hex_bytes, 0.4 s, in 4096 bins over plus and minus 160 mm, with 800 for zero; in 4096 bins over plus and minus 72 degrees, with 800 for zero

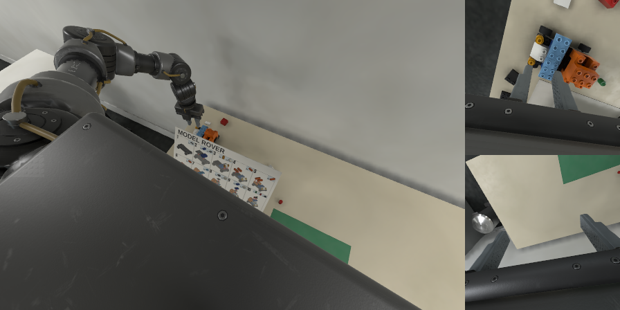R 568 282 -57, 0 100 0, -85 0 53, 110. L -182 700 542, 0 100 1, 96 0 -28, 31. Base. Head 32 62. Camera 831, 0 88 47, 100 0 0

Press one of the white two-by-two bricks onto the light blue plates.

80080080080080080000045E4F597D8097FC526964800800800800800
